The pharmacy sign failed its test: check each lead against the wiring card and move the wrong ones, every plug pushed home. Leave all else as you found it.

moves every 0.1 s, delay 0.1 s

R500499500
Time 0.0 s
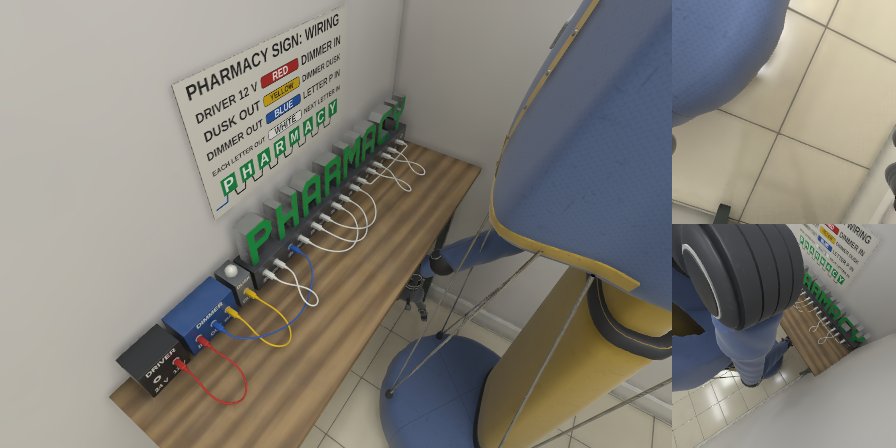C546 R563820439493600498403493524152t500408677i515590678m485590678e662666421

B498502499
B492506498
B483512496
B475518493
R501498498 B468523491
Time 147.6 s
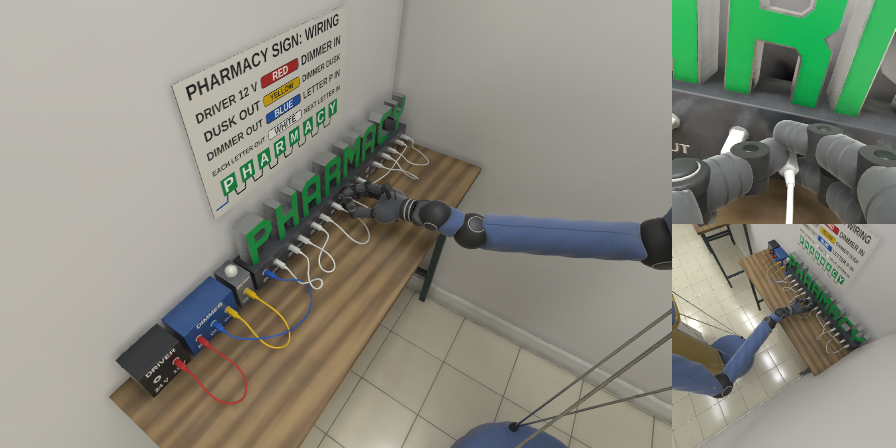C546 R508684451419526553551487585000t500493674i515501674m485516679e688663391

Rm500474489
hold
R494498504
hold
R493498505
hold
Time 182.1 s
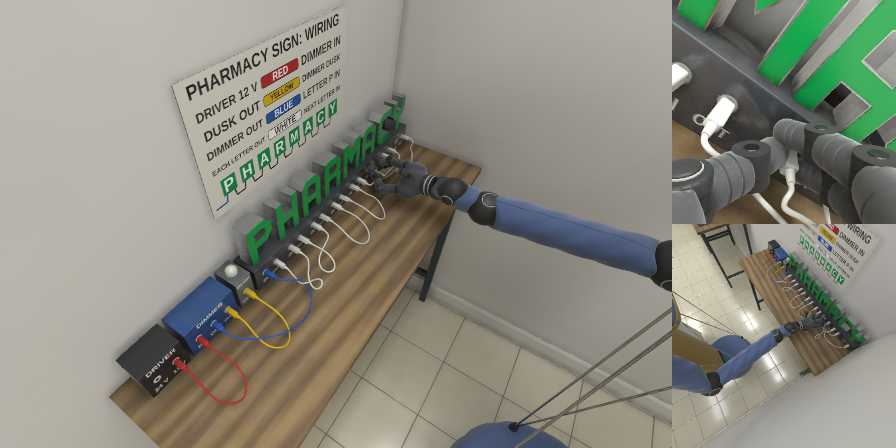C546 R530684482428525565543443570000t500492676i515501677m485517679e691667377

R498498497500504500500t500527484i500481489m500474489
R498499496500504500500
R498499495500504500500
R498499496500504500500
hold
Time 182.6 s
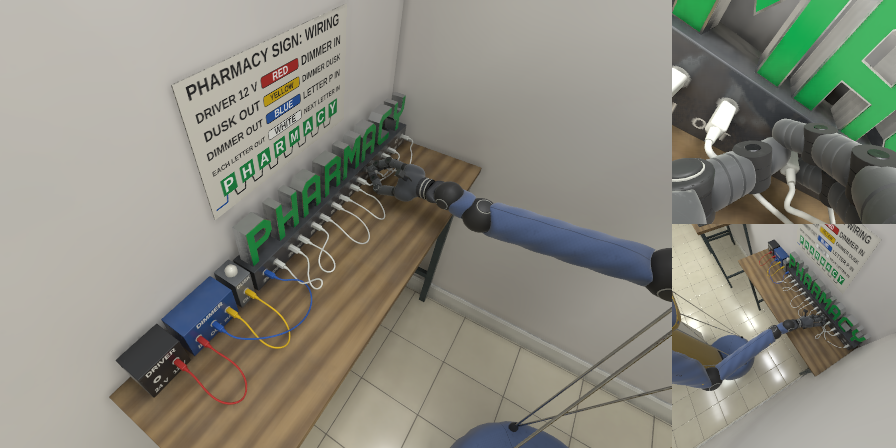C546 R529684481432525569548443567000t500493676i515501677m485517679e687669372

hold
hold
R498499498
R497498499
R496498500
R495498501
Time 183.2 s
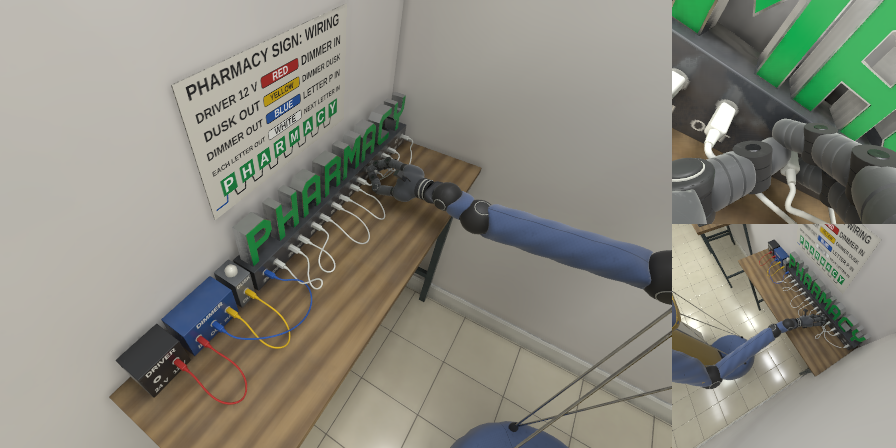C546 R529684482433525570549443566000t500494676i515501677m485517679e686669372

R494499501
R493498501
R493498502
R493499502
hold
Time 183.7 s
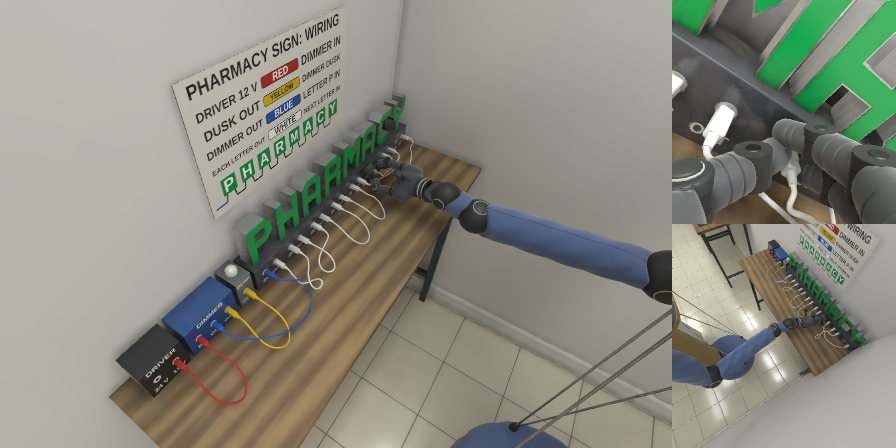C546 R528684482433525570549443566000t500494675i515501677m485517679e685669372

hold
hold
hold
hold
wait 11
R494498501
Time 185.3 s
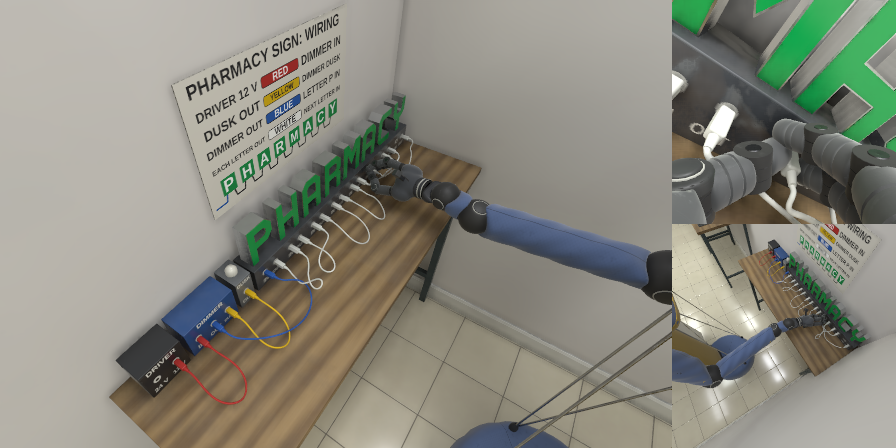C546 R528684482433525570549443566000t500494675i515501677m485517679e684669372

hold
R493499501
R492499502
R492498502
R492498502
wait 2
R493499502501499501500
R494500502502497502500
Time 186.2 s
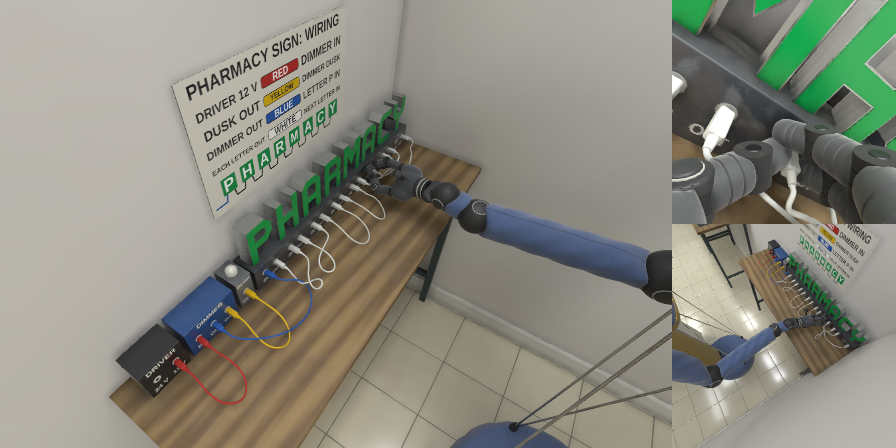C546 R528684482433525570549443566000t500494675i515501676m485517679e684669372

R495501502503495503500
R496502503503495504500
R496502503503495504500
R495502502
R494501502
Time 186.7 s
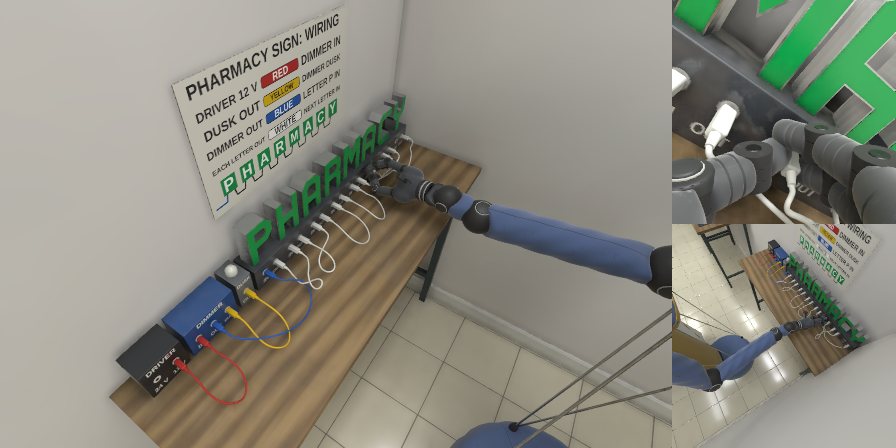C546 R528685482427517566547443567000t500494675i515501676m485517679e689668375

hold
hold
R497500501t500523486i500482490m500475489
R499500499t500513492i500492495m500482493
R501499499t500497499i500507500m500493497
R502499499t500488501i500515501m500499499
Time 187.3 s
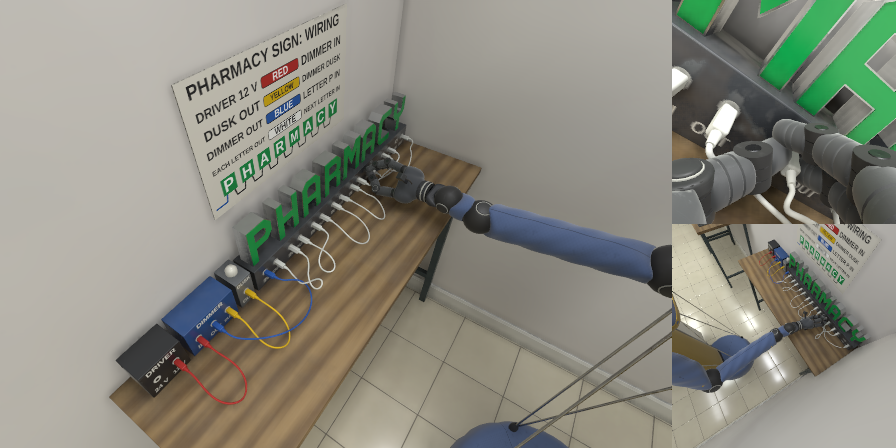C546 R528685482427517566547443567000t500494675i515502676m485518679e689668375

R502498499t500487502
R502498499t500488502i500511502
R502497499500499499500t500491502
R503497499499499498500
R504495497498500498500t500495501e506498506
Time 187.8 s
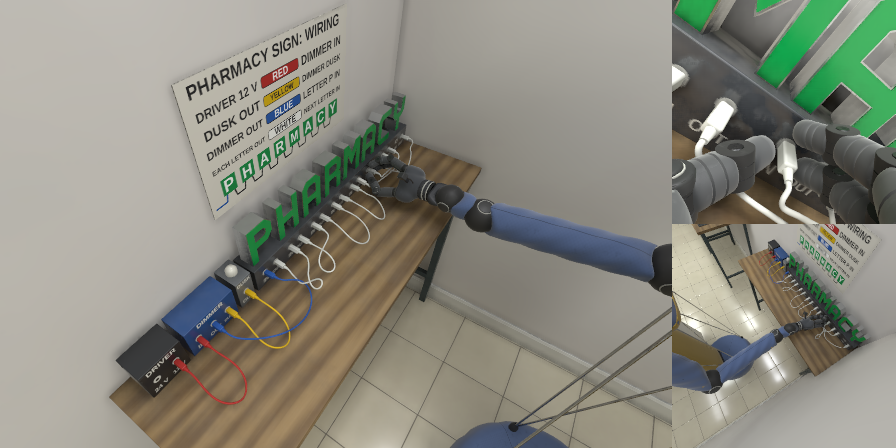C546 R529684483426518565546443568014t500480677i515516678m485517678e691667376

R506493495498500497500t500497501
R507489494498500497500t500498500
R507487494498500497500t500500501
R504491496t500503500
Rt500504499
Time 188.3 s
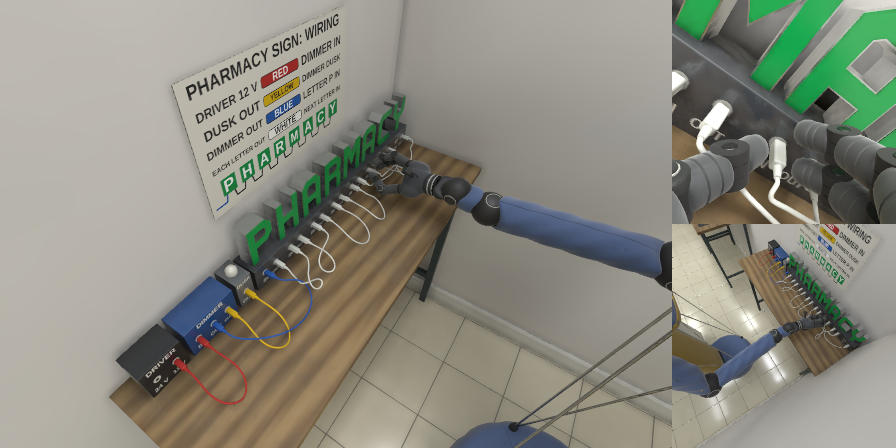C546 R532680481427524564543443570017t500477678i515517678m485517678e695666377

Rt500504499
hold
R501497499
R504493500499500501500
R507489501498501502500
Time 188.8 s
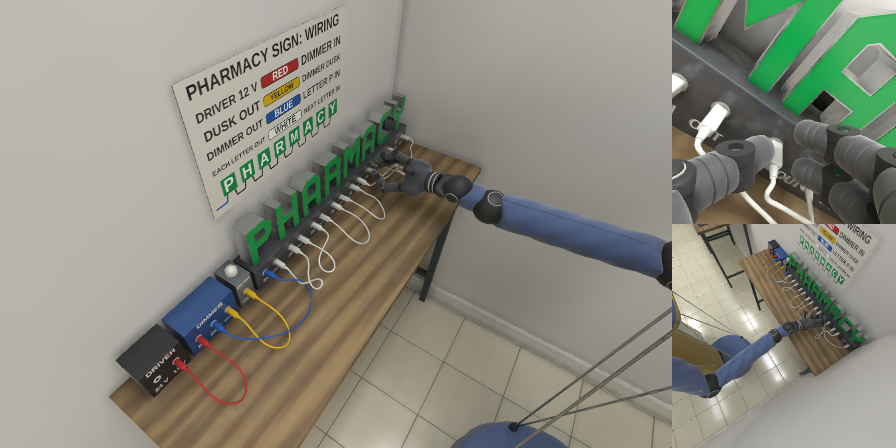C546 R533679481427525564543444571013t500482677i515517678m485517678e695666377

R509486504497501503500
R512486508497501503500
R514487512496502503500
R515488514496502504500
R516490517496502504500
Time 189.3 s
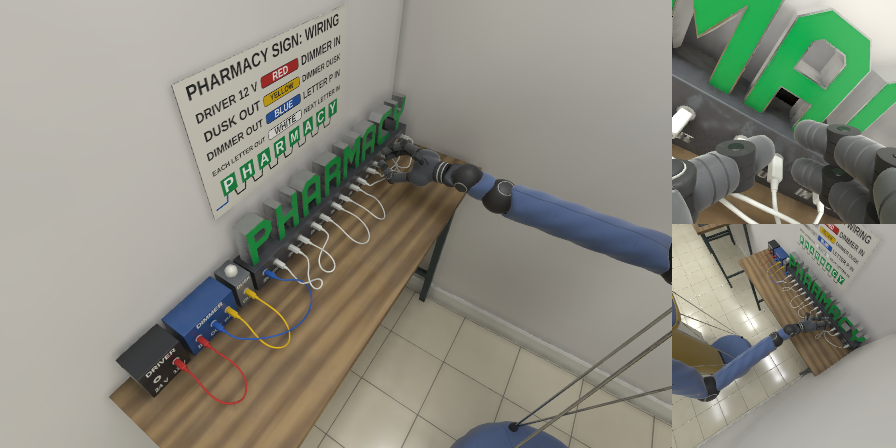C546 R540673487428525564548452573013t500482677i515517678m485517678e699665378

R517493519496502504500
R518494521495502504500e511494512
R519495522495502504500
R518497523495502505500
R517499522495502505500
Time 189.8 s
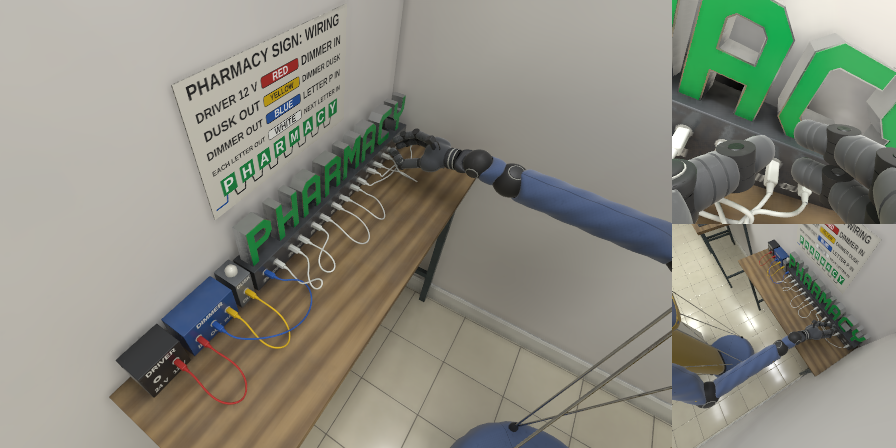C546 R549671499428525565555463575013t500482677i515517678m485517678e704663383

R516499523495502504500
R516500523495502504500
R515500523495502505500
R515501523495502505500e503496511
R514501522496502504500
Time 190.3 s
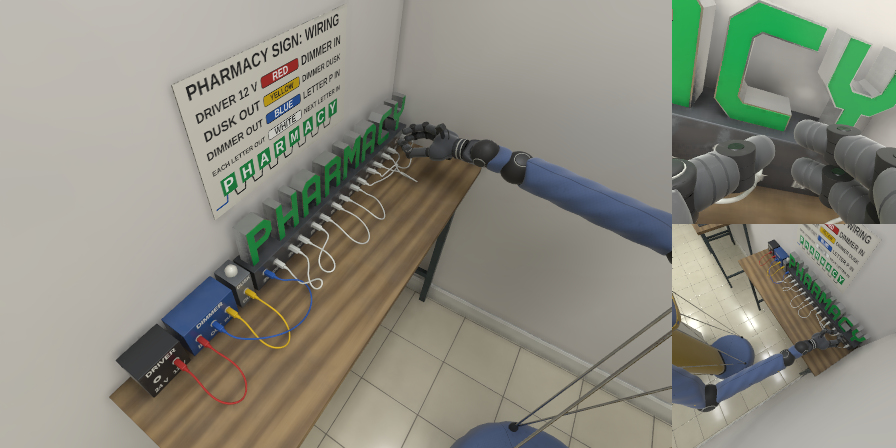C546 R558672513428525565560476576013t500482677i515517678m485517678e706661387

R514502521496502503500
R512502521496502503500
R511503520497502503500
R510503517
R509505514e503495512
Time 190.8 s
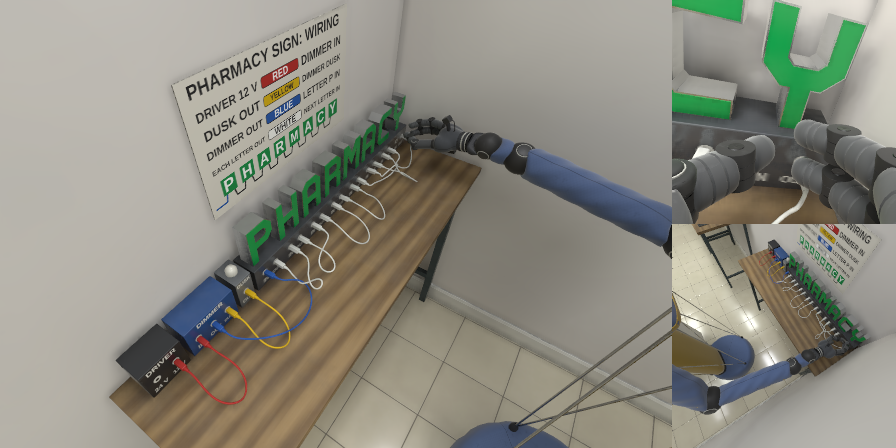C546 R564675524429525566564483575013t500482677i515517678m485517678e706660391

R508504512
R507505510
R504502505
R501499501
hold
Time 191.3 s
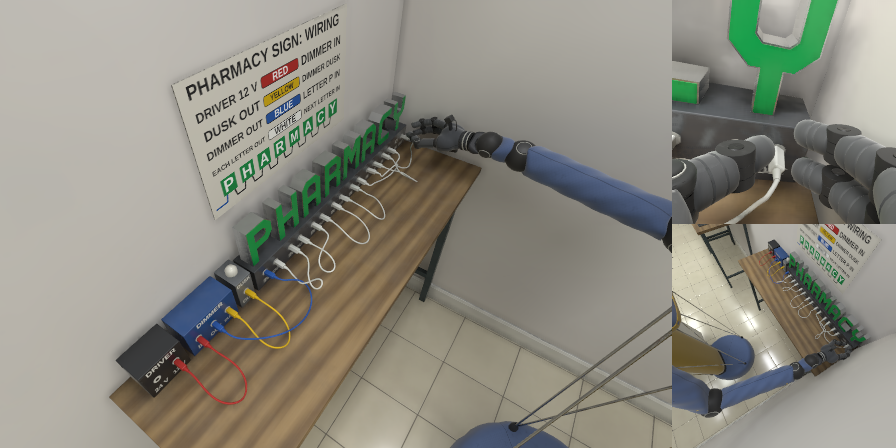C546 R567677529429525566564483575013t500482677i515517678m485517678e706659394

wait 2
R499500500
R498501501500501500500
R498502502
R498502502500501500500
R498502501
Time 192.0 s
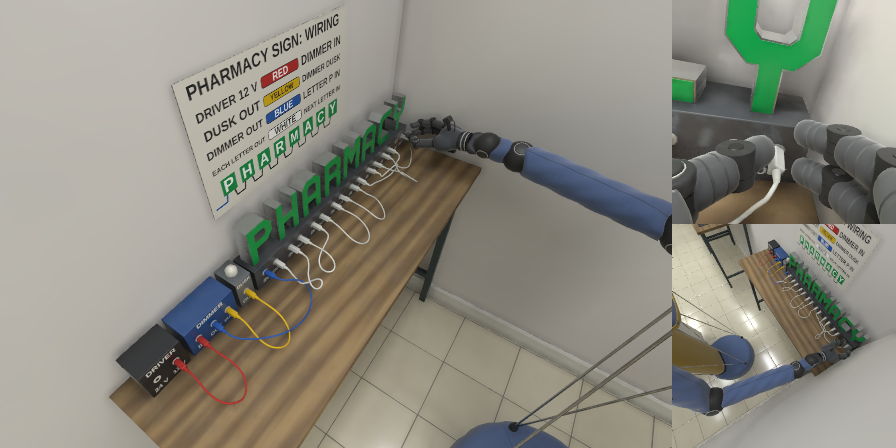C546 R566679530430525567565483574012t500482677i515517678m485516678e704659394

R498502501m500501500
R498502502
R498502502
R498502502
R498503502m500502501
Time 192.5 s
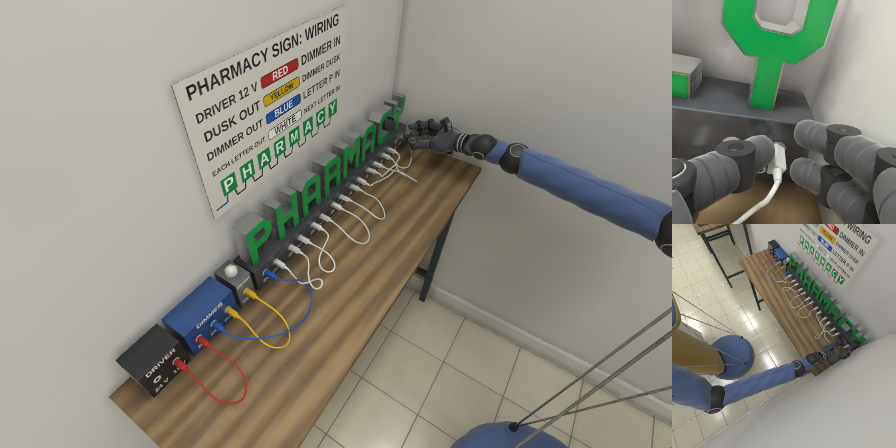C546 R564681531430525567565483574012t500482677i515517678m485516678e702660395

R497503502
R497503502m500503501
R498503501
hold
hold
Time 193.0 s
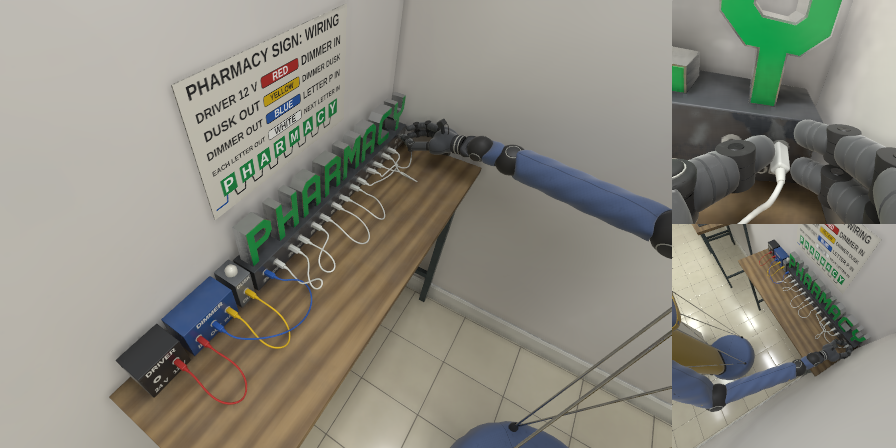C546 R563683532431525567565483574013t500482677i515517678m485516678e700660395

Rm500503500
hold
R501499499
R501500499
R501501498
R501502498
R501501498
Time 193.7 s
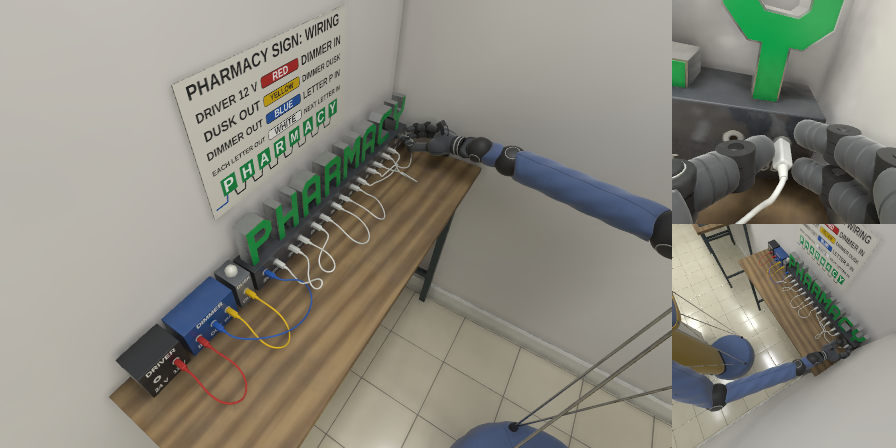C546 R563684532430526567565483574013t500482677i515517678m485517678e700660395

hold
hold
Rt500505500i500495500m500496500
Rm500495500
Rt500505500i500495500m500495500
Rt500499500i500495500m500495500
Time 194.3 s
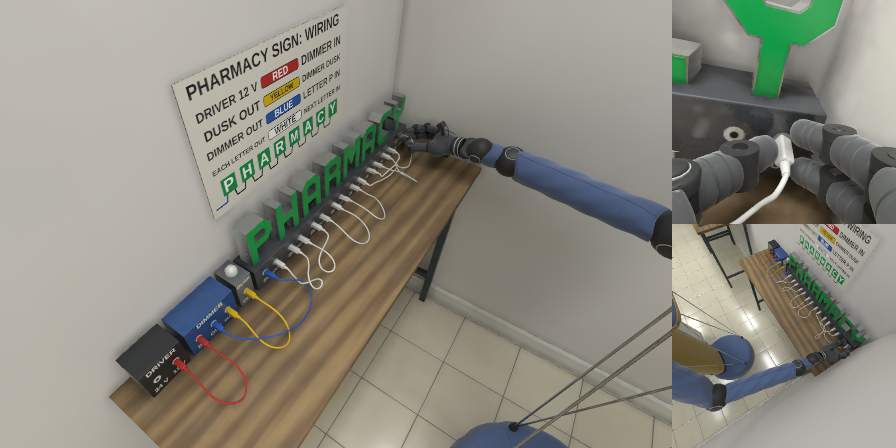C546 R563684532430525567565483574006t500485677i515512678m485514678e700660395

Ri500495500m500499500
Rt500503499i500499500m500498499
Rt500515494i500493496m500491496
Rt500523490i500488493m500485493
Rt500522490i500487494m500483493
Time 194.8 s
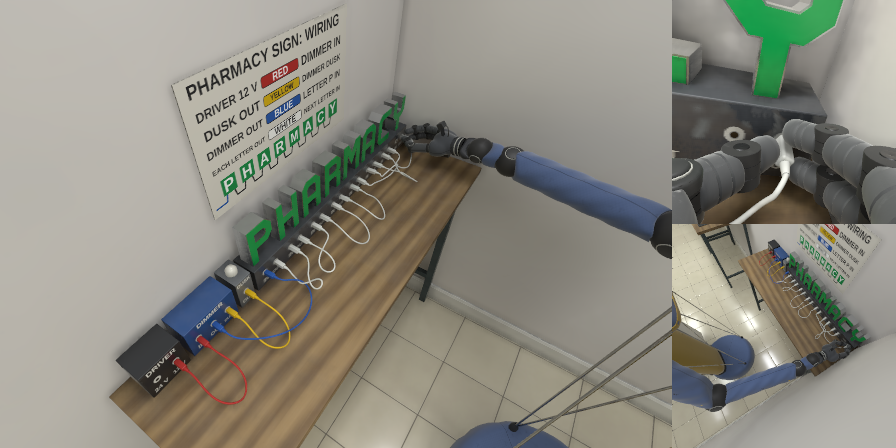C546 R563684532430525567565483574000t500488676i515504675m485513678e700660395

Rt500521489i500490495m500481491
Rt500522489i500491496m500477490
Rt500524487i500490495m500475489
Rm500475488
Rt500525487i500490495
hold
Rm500474488
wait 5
R502498499
hold
R504497498
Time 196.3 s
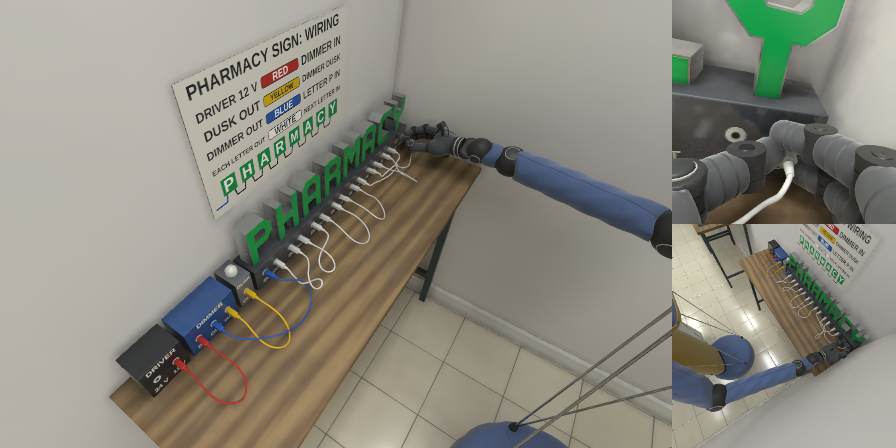C546 R563684532430525567565484574000t500489676i515499673m485514678e700660395

R505497497
R506498495
R508498494
R508498494
R507498495i500490495m500473487
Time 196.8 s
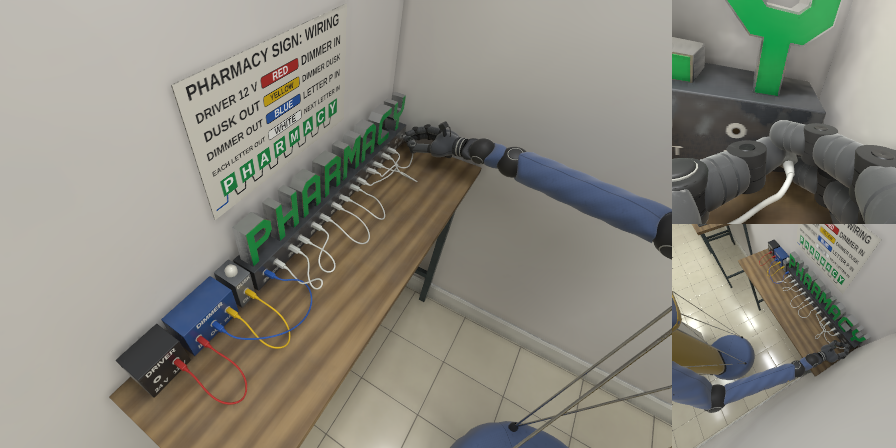C546 R565684530430525567565484574000t500490676i515499673m485514679e703660393

R504499496t500524487
R503499496t500518491i500494497m500477489
R504499496t500513494i500498499m500481492
R504498497t500509496i500501500m500484493
R503498497
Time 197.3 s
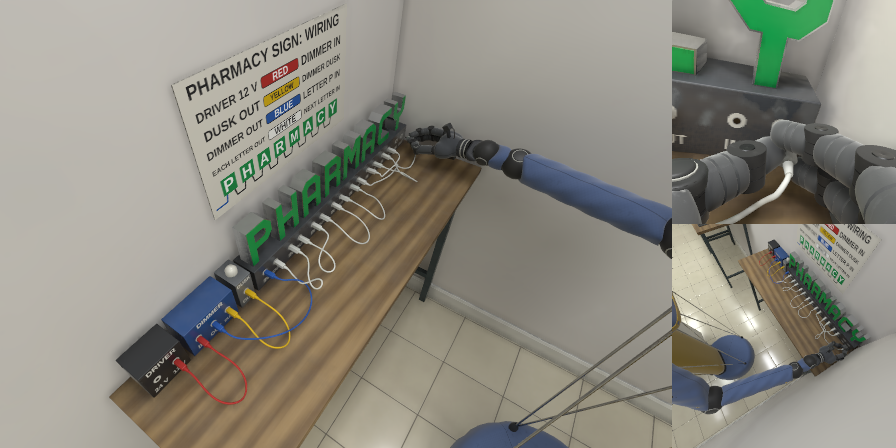C546 R567684529430526567565483574000t500489676i515500674m485514679e705660392

hold
R500498499
hold
hold
hold
hold
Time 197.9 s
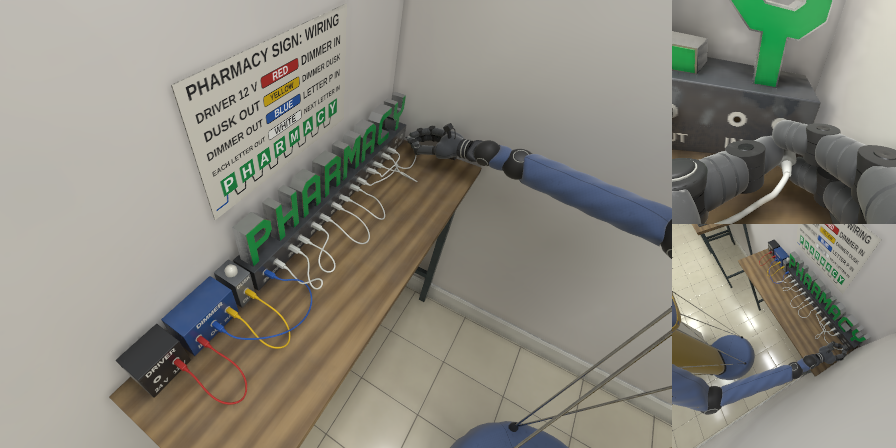C546 R568684529430525567565483574000t500488676i515501674m485513678e705660392

R500497496500499500500
R498496494
R497496493501498500500
R496496492501497500500
R496497492500497500500
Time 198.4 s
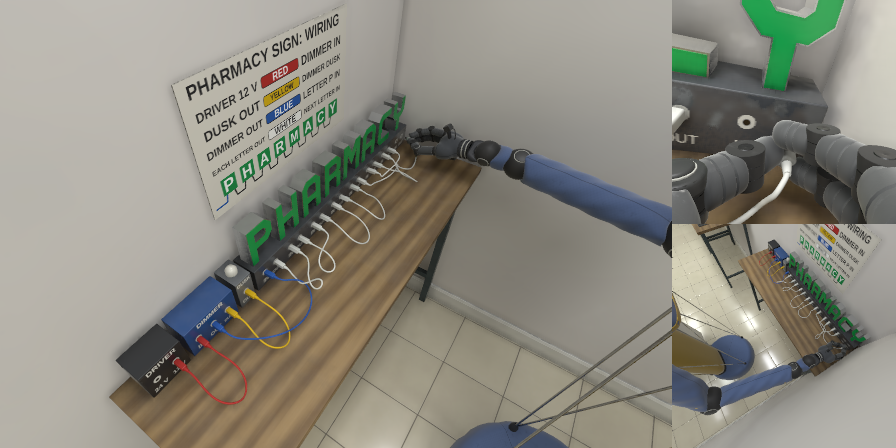C546 R566683526428525565563483576000t500488676i515501674m485513678e706660392

R496498493500497501500
R495498493501496501500e504496506
R495499492501496500500
R494499492500497500500
R494499493500497500500
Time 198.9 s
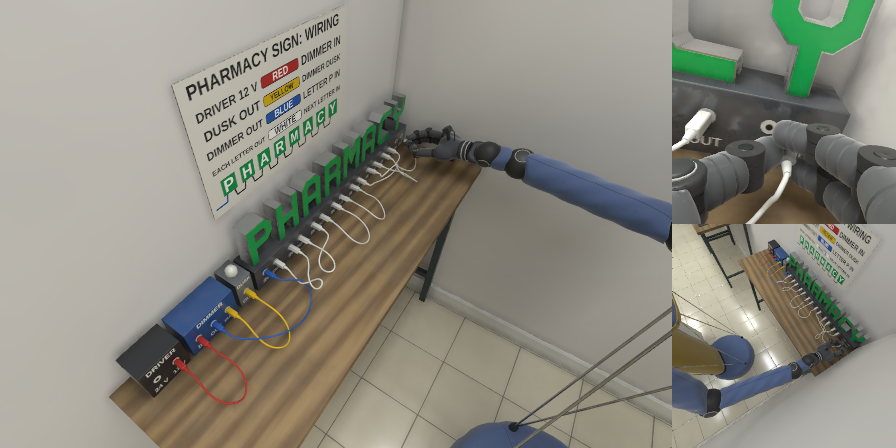C546 R563684523424524561558483580000t500488676i515501674m485513678e707659393

R495498495
R496498498500498501500
hold
R499498499
hold
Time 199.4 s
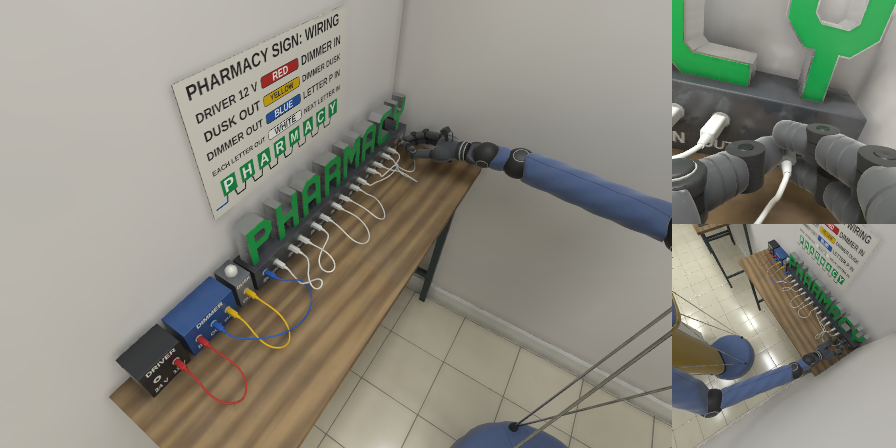C546 R561684522422524558556484581000t500488676i515501674m485513678e707658394

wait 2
R499499500
R497500501
R496499501
R496498500
R497498500
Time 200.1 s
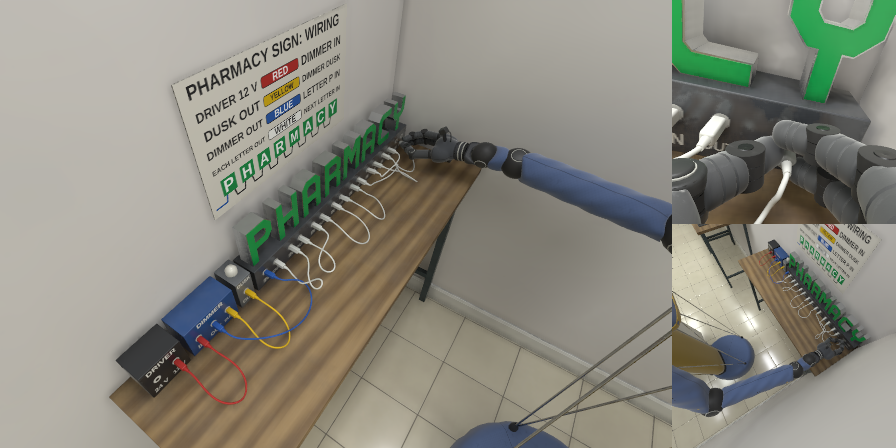C546 R560684522422524558556484581000t500488676i515501674m485513678e705659395

R497499500
R497499500
R496499501t500512495i500498499m500484493
R496498501t500515493i500496498m500482492
R496497501t500518492i500494497m500479491
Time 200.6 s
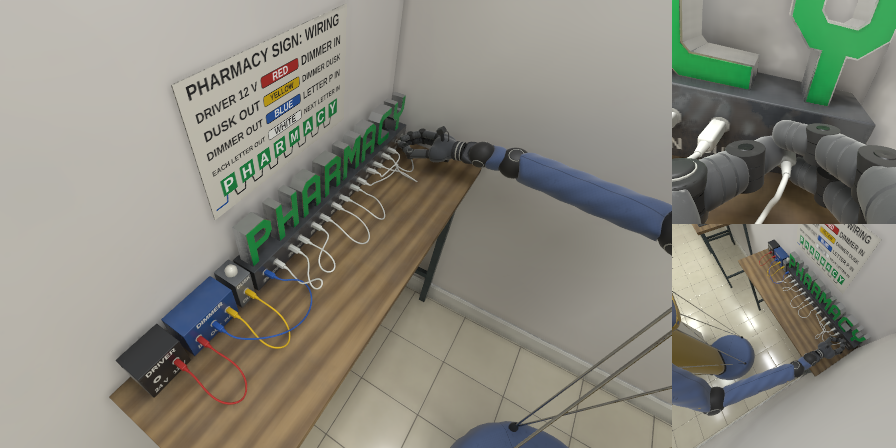C546 R558684523422524558556484581000t500488676i515501674m485513678e704659395

R495497502t500520490i500492496m500477490
R494498503t500522489i500491496m500475489
R495498503t500525487i500489495m500473487
R496497502
hold
